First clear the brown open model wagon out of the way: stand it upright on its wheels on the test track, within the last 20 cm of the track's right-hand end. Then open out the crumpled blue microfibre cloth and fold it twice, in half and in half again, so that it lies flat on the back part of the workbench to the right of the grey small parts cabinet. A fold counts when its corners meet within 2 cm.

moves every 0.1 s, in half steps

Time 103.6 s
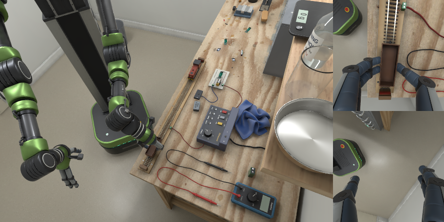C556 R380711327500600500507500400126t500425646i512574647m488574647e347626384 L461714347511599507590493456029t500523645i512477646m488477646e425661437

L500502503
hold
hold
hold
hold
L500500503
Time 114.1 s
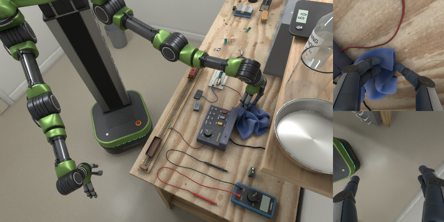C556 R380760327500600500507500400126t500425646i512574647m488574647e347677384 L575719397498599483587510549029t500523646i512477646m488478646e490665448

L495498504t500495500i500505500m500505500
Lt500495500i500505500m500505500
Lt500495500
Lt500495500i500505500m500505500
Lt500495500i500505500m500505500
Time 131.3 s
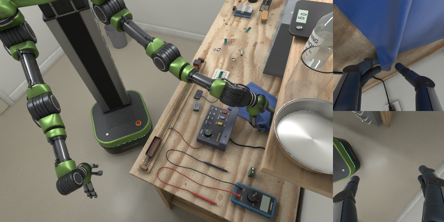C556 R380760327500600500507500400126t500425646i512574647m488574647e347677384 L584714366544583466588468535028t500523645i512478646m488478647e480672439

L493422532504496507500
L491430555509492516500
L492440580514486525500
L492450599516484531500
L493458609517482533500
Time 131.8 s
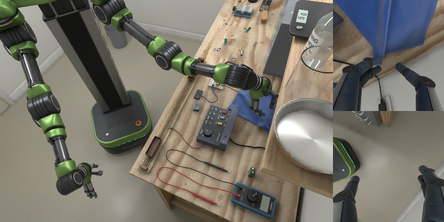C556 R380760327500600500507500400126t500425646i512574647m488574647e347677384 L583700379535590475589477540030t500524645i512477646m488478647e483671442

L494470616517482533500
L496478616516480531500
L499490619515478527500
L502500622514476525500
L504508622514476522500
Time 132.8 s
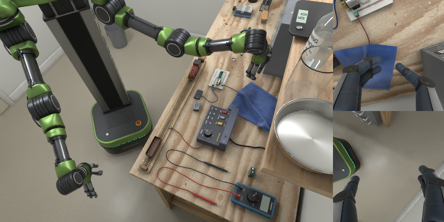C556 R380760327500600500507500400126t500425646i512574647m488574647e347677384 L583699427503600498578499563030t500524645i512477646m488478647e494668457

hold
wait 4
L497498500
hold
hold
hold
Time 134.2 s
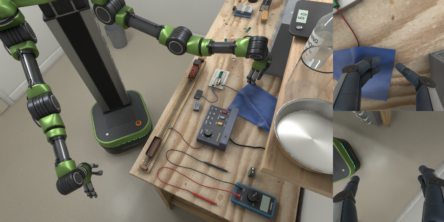C556 R380760327500600500507500400126t500425646i512574647m488574647e347677384 L587714428499600491578506562032t500525646i512476647m488477647e496667460

L497542503
L496520501
hold
hold
hold
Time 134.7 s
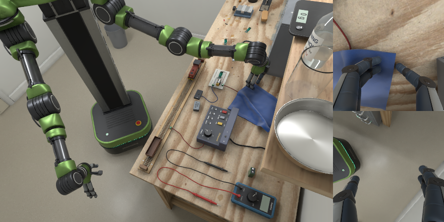C556 R380760327500600500507500400126t500425646i512574647m488574647e347677384 L588720428500600491578506562032t500525645i512476646m488476647e496669460

Lt500496500i500504500m500505500
Lt500495500i500505500m500506500
hold
Lt500495500i500505500m500506500
Lt500495500i500505500m500506500
Lt500495500m500506500
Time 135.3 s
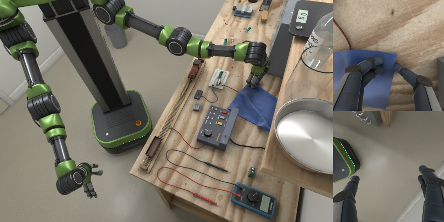C556 R380760327500600500507500400126t500425646i512574647m488574647e347677384 L588720428500600491578506562019t500518645i512482646m488483647e496669460

Lt500495500i500505500m500506499
Lt500495500i500504500m500506499
Lt500495500i500504500m500506499
Lt500495500i500504500m500505500
Lt500495500i500504500m500505500
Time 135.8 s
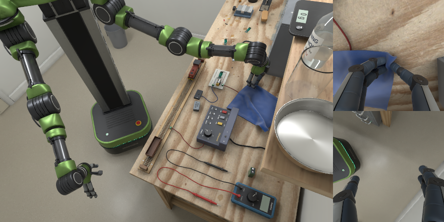C556 R380760327500600500507500400126t500425646i512574647m488574647e347677384 L588720428499600491578506562007t500512646i512487646m488489647e496668460

Lt500494500i500504501m500506500
Lt500493499i500505500m500507499
Lt500493499i500506500m500507499
L497502503t500498499i500502499m500508499
Lt500494497i500505498m500505498
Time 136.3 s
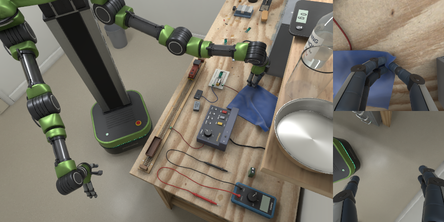C556 R380760327500600500507500400126t500425646i512574647m488574647e347677384 L588719428500600491578506562002t500510647i512487648m488493648e496668460

Lt500488495i500510496m500509496
Lt500483492i500513495m500512494
Lt500483492i500514495
hold
Lm500513494
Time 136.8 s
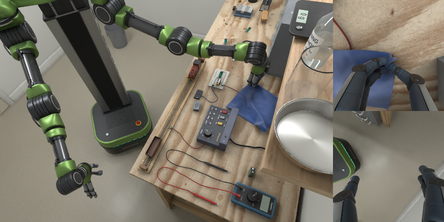C556 R380760327500600500507500400126t500425646i512574647m488574647e347677384 L588720428499600491578506562000t500507646i512491646m488494648e496668460

hold
hold
hold
L494500505
L487492519500490500500
L477484535500480500500
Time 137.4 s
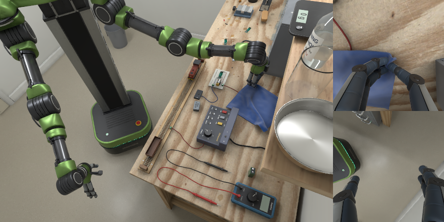C556 R380760327500600500507500400126t500425646i512574647m488574647e347677384 L587719430500600491576506564000t500507646i512491646m488494648e496670461

L466482550500472500500
L457486555500468500500
L451492550498464501500
L446496541498462501500
L442498528501462502500
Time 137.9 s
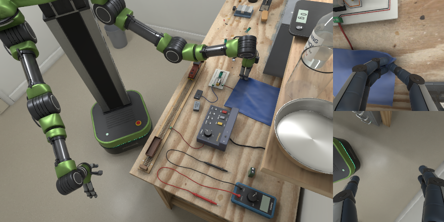C556 R380760327500600500507500400126t500425646i512574647m488574647e347677384 L577717440503599490557507582000t500507646i512492646m488494648e491685465

L442502515501462502500
L450504509501470502500
L461506504501478502500
L477504504
hold
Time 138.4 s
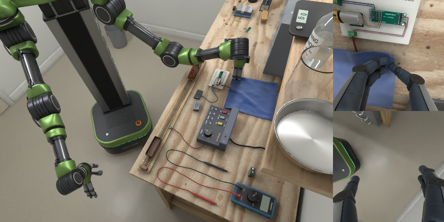C556 R380760327500600500507500400126t500425646i512574647m488574647e347677384 L569719442504600491541506591000t500507646i512492646m488494648e486692465

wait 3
Lt500488494i500507497m500510495
Lt500499497i500499498m500500497
Lt500512500i500489500m500489499
Lt500516500i500487500m500485499
Lt500517501i500487501m500484500
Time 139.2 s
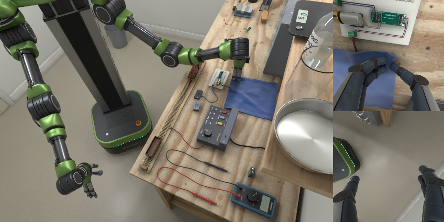C556 R380760327500600500507500400126t500425646i512574647m488574647e347677384 L569719442503600491541506591013t500515645i512485646m488486646e486692465

Lt500509500i500493501m500491500
Lt500503500m500497500
hold
Li500501500
Lt500496499i500504499m500503499
Lt500493498i500506498m500505499
Lt500493498i500506498m500506499
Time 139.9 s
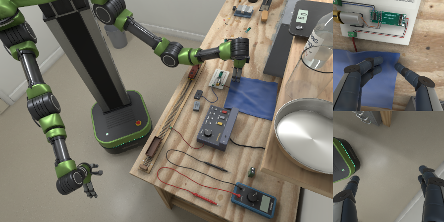C556 R380760327500600500507500400126t500425646i512574647m488574647e347677384 L569719442504600491541506591024t500521644i512481646m488480646e486692465

Lt500502501i500497501m500498501
Lt500505502
Lm500496501
hold
L497476497
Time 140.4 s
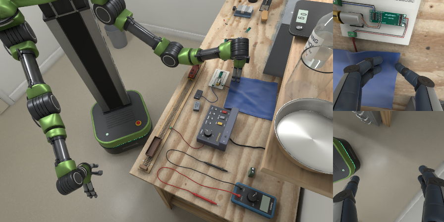C556 R380760327500600500507500400126t500425646i512574647m488574647e347677384 L569719442503600491541506591027t500523646i512478647m488478647e486692465

L499446493t500501500i500499500m500498500
L504432468495498491500t500502500i500498500
L511438438489496483500m500498500
L517452409485496476500
L521462392482496473500
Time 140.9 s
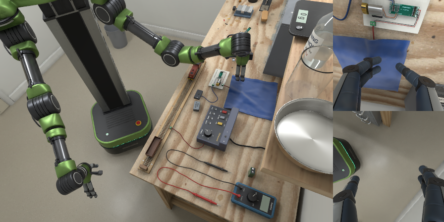C556 R380760327500600500507500400126t500425646i512574647m488574647e347677384 L571707432512598486540508591031t500525646i512476647m488476647e487686461

L524472383483496470500
L522482381483494470500
L521496382483494470500
L520510381482496473500
L519520384484496475500
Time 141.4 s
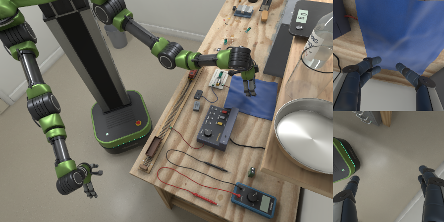C556 R380760327500600500507500400126t500425646i512574647m488574647e347677384 L577705404534591475538511592032t500525646i512476647m488476647e485680450

L516524389485496476500
L513522413489498481500
L506514442
L502506472496500495500
hold
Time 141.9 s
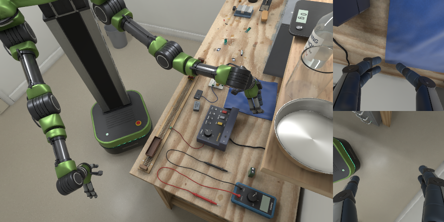C556 R380760327500600500507500400126t500425646i512574647m488574647e347677384 L581709386544584469538513592032t500525646i512476647m488476647e483672442

hold
hold
L496516498
L498534494
L499544493
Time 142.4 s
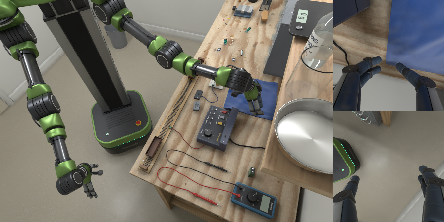C556 R380760327500600500507500400126t500425646i512574647m488574647e347677384 L581713385544584469538514591032t500525646i512476647m488476647e483671442

L500540494
L499530498
L496522501
hold
hold
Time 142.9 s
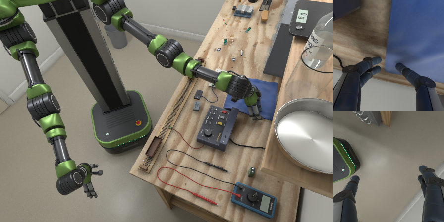C556 R380760327500600500507500400126t500425646i512574647m488574647e347677384 L582719384545584469538513591031t500524645i512476647m488476647e484669441

Lt500501500
hold
hold
Lt500496500i500506500m500505500
hold
Li500506500m500505500
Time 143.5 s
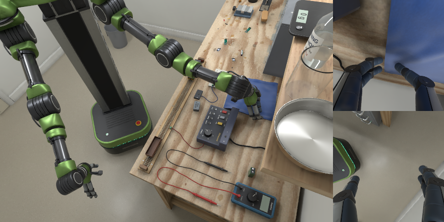C556 R380760327500600500507500400126t500425646i512574647m488574647e347676384 L582719384545584469538513591025t500522645i512480647m488480647e484669441

Lt500496501i500506500m500505500
Lt500496501i500506500m500505500
Lt500495500i500507499m500505500
Lt500494500i500507499m500505500
Lt500494500i500507499m500505500
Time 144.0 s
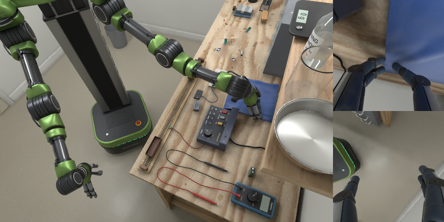C556 R380760327500600500507500400126t500425646i512574647m488574647e347676384 L581719383545584469538514591013t500515646i512485647m488487647e484669441

Lt500495500m500505500
Lt500494500i500507500m500505500
Lt500494500m500505500
Lt500494500i500507499m500506500
Lt500494500i500509499m500506500
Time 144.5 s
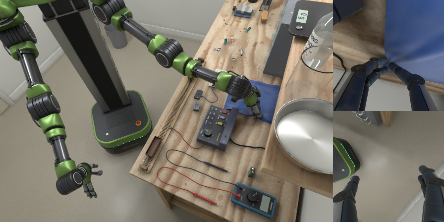C556 R380760327500600500507500400126t500425646i512574647m488574647e347676384 L581719383545584468538514591000t500507646i512488648m488494647e484669441

Lt500494500m500506500
Lt500495500i500509499m500505500
Lt500496499i500510498
Li500510498
Lt500493497i500508496m500506497
Lt500488495i500511495m500510496
Lt500484492i500515493m500513494
Lt500485492m500513494
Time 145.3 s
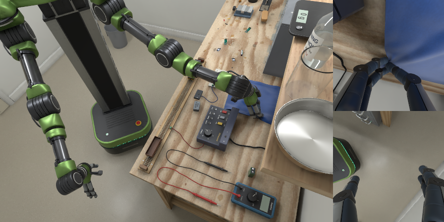C556 R380760327500600500507500400126t500425646i512574647m488574647e347676384 L581719383545584468538514591000t500502646i512491648m488497648e484668441

hold
hold
hold
L495486507
L494468508
L492448506
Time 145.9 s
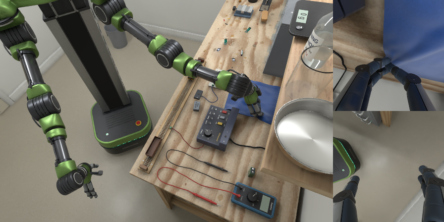C556 R380760327500600500507500400126t500425646i512574647m488574647e347677384 L581716384544584469538514591000t500501645i512495647m488497648e483669441

L490444506t500491495i500508496m500510495
L491458505t500494498i500505498m500507497
Lt500493497m500508497
Lt500492496i500506497m500509496
Lt500490494i500508496m500510495
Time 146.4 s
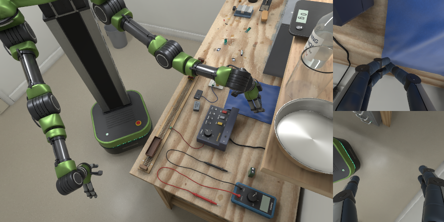C556 R380760327500600500507500400126t500425646i512574647m488574647e347677384 L581710384544584469538514591000t500502646i512495647m488497648e483670442

Lt500503500i500501500m500499499
L494496502m500499499
Lm500499499
hold
hold
Lt500507502i500494502m500493502
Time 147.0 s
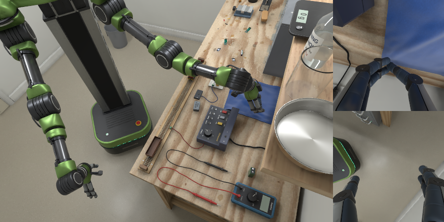C556 R380760327500600500507500400126t500425646i512574647m488574647e347677384 L580710384544584469538514591000t500505646i512495647m488496647e483671441

Lt500525506i500481505m500480505
Lt500548506i500455505m500458506
Lt500553501i500444500m500444500
Lt500540497i500455497
Lt500528493i500473495m500473495
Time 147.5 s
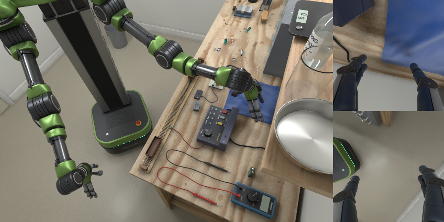C556 R380760327500600500507500400126t500425646i512574647m488574647e347677384 L580710384544584469538514591106t500562650i512438651m488439651e483671441

Lt500516495i500483495m500483495
hold
Lt500501499i500497498m500497498
Lt500490499i500509499m500509499
Li500511499m500511499
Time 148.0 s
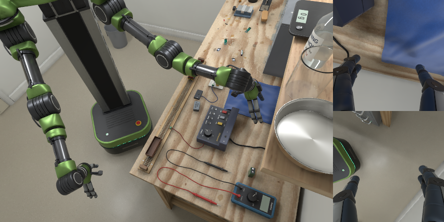C556 R380760327500600500507500400126t500425646i512574647m488574647e347677384 L580710384544584469538514591117t500568646i512434648m488434647e483671441

Lt500490499i500510499m500510499
Lt500490499i500510499m500510499
Lt500489500i500511500m500512500
Lt500488500i500512500m500512500
Lt500488500i500512500m500513500
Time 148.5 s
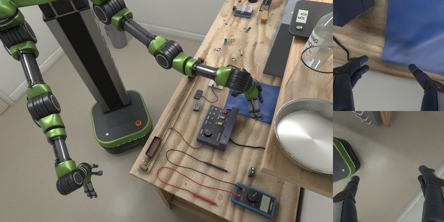C556 R380760327500600500507500400126t500425646i512574647m488574647e347677384 L580710384544584469538514591084t500552646i512450647m488451646e483671441

Lt500488500i500512500m500512500
Lt500488500i500512500m500512500
Lt500488500i500512500m500512500
Lt500488500i500512500m500512500
Lt500488500i500512500m500512500
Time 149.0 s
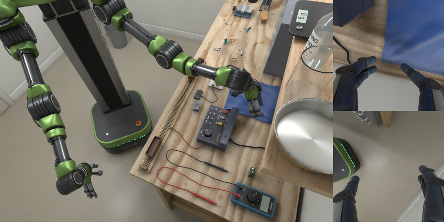C556 R380760327500600500507500400126t500425646i512574647m488574647e347677384 L580710384544584469538514591049t500534646i512467647m488468646e483671441

Lt500498500i500501500m500501500
Lt500495498i500504499m500504499
L497496503t500495500i500505500m500504500
Lt500495499i500504499m500504499
Lt500492498i500506499m500506499
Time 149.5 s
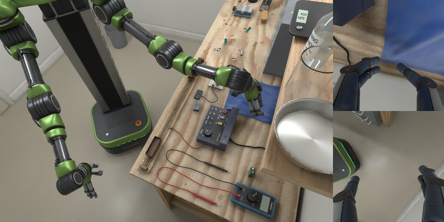C556 R380760327500600500507500400126t500425646i512574647m488574647e347677384 L581710384544584469538514591035t500526645i512474646m488475646e483670441

Lt500501500i500500501m500499500
Lt500497500i500503500m500502500
Lt500502502i500500501m500499501
Lt500498500i500502499m500502500
Lt500501501i500500501m500500501
Li500500501
Li500500501
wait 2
L492492512506514500500
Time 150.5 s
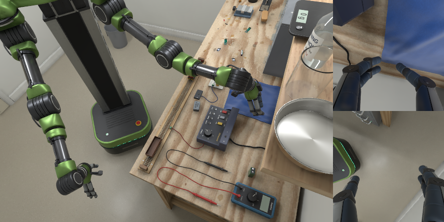C556 R380760327500600500507500400126t500425646i512574647m488574647e347677384 L581710384545584469538514591032t500525646i512476647m488476647e483670441

L487488522511528501500
L483484530515536503500
L482482531517538501500
L482482531517538501500
L483484530517538501500
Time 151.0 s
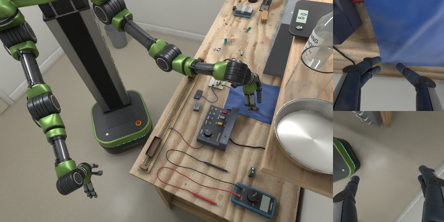C556 R380760327500600500507500400126t500425646i512574647m488574647e347677384 L577707390535588468560505580032t500525646i512476647m488476647e482680446

L485482529517538501500
L484484527515540503500
L482486528515540503500
L479488528515538503500
L477490525517538501500
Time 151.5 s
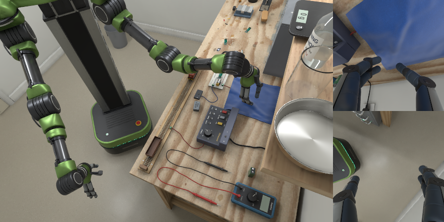C556 R380760327500600500507500400126t500425646i512574647m488574647e347677384 L574705396524593471581497558032t500525646i512476647m488476647e481685450

L474494522517538501500
L473498521517538501500
L470502520515538503500
L469504519515538503500
L469504519515540503500
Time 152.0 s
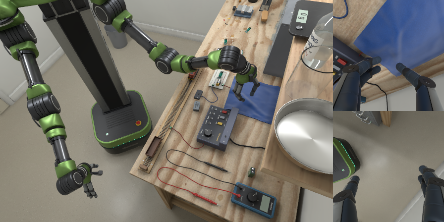C556 R380760327500600500507500400126t500425646i512574647m488574647e347677384 L568705400515596477595493530032t500525646i512476647m488476647e480691453

L467504517517540501500
L466504519517538501500
L466506519517538501500
L467506517515538503500
L469504519515538503500
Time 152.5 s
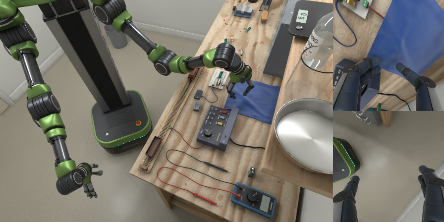C556 R380760327500600500507500400126t500425646i512574647m488574647e347677384 L561707404508599487600492499032t500525646i512476647m488476647e477696455

L467504517515538503500
L467504517517538501500
L469506516515536503500
L473506512513528502500
L479506510507518502500
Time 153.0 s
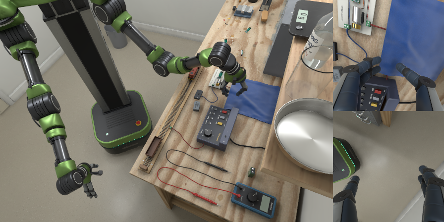C556 R380760327500600500507500400126t500425646i512574647m488574647e347677384 L554708408504600498595495470032t500525646i512476647m488476647e475699457

L487504506
L493502504501504502500
L496498501
hold
hold
